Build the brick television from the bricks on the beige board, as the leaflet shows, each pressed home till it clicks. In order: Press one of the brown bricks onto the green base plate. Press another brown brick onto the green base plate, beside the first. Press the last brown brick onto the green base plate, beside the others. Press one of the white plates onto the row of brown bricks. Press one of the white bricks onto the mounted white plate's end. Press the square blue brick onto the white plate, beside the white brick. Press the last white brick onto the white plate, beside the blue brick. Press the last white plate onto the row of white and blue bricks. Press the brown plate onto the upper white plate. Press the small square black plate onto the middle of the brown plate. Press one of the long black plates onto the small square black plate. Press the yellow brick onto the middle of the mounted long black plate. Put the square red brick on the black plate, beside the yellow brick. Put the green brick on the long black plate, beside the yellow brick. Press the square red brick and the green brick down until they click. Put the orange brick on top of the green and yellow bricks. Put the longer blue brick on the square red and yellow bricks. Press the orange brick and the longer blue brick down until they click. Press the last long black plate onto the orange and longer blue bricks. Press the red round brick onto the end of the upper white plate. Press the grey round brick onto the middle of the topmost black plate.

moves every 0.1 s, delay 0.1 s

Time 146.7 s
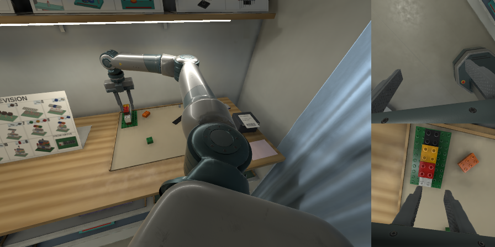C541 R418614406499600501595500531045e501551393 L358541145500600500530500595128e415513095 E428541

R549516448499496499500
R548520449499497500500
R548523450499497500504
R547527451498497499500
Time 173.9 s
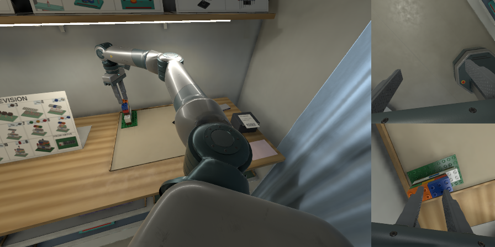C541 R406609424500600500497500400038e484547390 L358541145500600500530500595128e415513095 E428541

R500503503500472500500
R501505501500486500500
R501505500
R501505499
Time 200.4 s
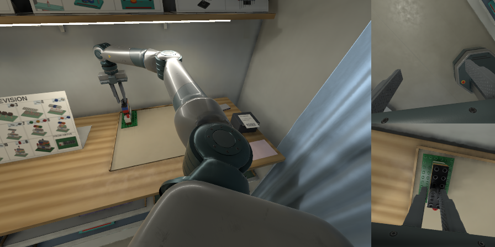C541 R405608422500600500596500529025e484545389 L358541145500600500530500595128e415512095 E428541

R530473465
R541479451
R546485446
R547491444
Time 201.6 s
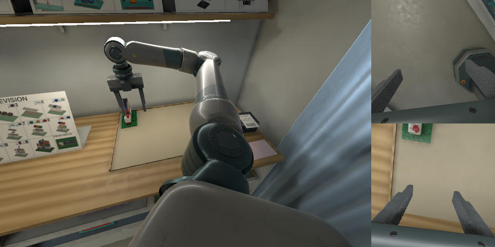C541 R439597380499600501596501529080e521548394 L357541145500600500530500595128e415512096 E428541

hold
hold
hold
hold
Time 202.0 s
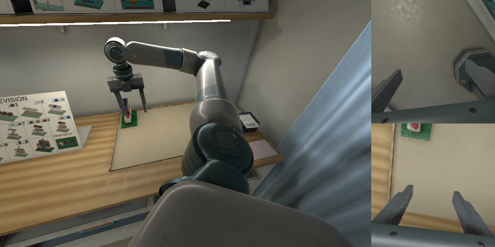C541 R439597380500600501596500529080e521548394 L357541145500600500530500595128e415512096 E428541

hold
R501499500
hold
hold
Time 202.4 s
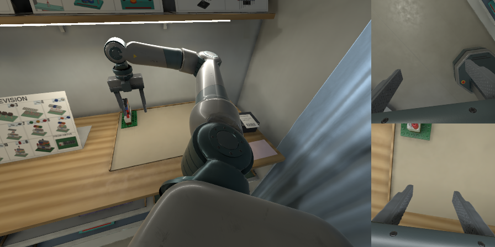C541 R439597380500600500596500529080e521548394 L357541145500600500530500595128e415512096 E428541

hold
hold
hold
hold
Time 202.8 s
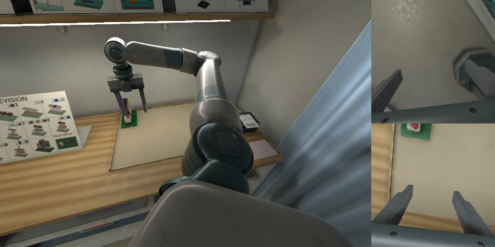C541 R439597380500600500596500529080e521548394 L357541145500600500530500595128e415512096 E428541

done
